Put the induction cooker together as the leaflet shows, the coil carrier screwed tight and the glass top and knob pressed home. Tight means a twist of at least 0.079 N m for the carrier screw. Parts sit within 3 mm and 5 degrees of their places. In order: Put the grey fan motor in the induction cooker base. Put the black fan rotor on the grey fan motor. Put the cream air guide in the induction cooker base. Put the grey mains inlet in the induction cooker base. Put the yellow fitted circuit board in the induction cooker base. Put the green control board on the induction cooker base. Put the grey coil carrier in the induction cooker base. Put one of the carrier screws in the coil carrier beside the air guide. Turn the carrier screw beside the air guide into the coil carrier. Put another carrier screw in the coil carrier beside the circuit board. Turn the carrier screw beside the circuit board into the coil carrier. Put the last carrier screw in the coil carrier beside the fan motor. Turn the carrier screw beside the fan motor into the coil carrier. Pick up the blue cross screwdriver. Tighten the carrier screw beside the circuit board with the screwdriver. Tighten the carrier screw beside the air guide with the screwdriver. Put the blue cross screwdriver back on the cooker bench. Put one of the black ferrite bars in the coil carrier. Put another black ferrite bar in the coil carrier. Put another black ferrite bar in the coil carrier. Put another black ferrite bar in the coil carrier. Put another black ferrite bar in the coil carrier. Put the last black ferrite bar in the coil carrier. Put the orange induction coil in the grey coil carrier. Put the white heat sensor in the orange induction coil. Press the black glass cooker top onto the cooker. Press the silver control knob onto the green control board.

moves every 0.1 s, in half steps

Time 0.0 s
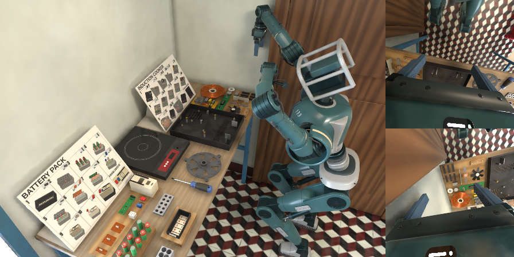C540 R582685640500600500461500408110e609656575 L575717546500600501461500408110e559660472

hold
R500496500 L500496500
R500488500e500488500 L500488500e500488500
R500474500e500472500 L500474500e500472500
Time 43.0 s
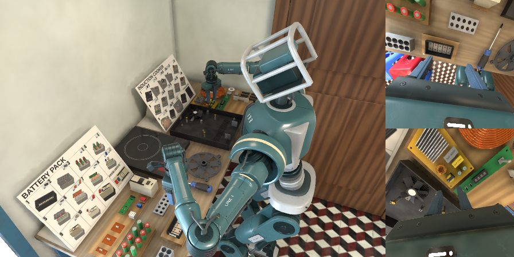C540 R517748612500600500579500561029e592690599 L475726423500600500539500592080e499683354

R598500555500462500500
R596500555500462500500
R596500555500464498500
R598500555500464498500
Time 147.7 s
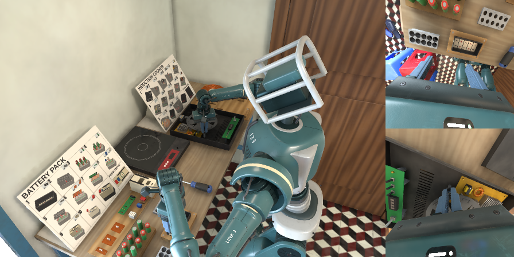C540 R503754548501600499401501489008e576701567 L474726396500600500539500592080e498683326

R500500498500610500500
R500500498500610500500
R500500498500610500500e498502498
R500500498500610500500
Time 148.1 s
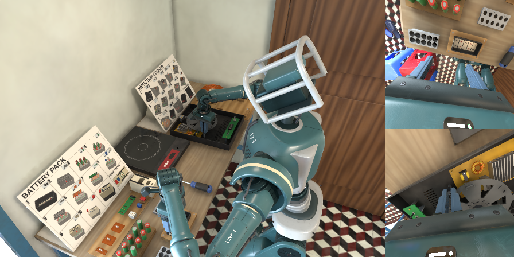C540 R503754548500600500425501566008e576703567 L474726396500600500539500592080e498683326

R500500498500610500500
R500498498500610500500
R500498498500610500500
R500498498500612498500
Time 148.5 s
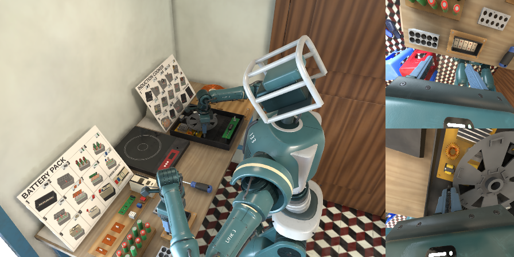C540 R503754548500600500498500600008e576705566 L474726396500600500539500592080e498683326

R500498500500612498500
R500498500500610500500
R500498500500610500500
R500498500500612498500
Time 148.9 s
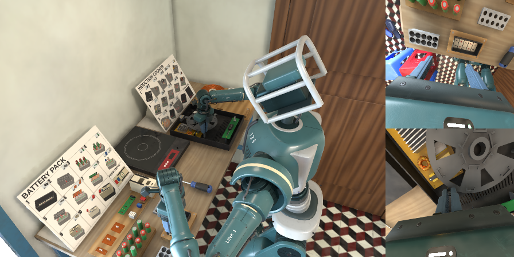C540 R503754548500600500573500568008e576707565 L474726396500600500539500592080e498683326

R500498500500612500500
R500498500500610500500
R500498500500610498500
R500498500500612498500
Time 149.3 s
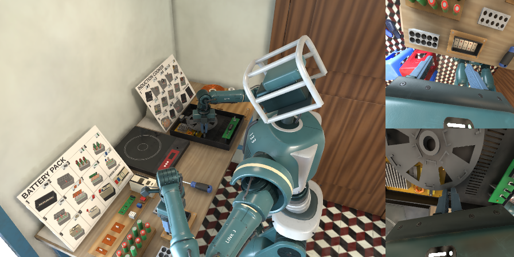C540 R503754548500600499600500492008e576710564 L474726396500600500539500592080e498683326

R500498500500612500500
R500498500500612500500
R500498500500604498515
R500498500500564498505
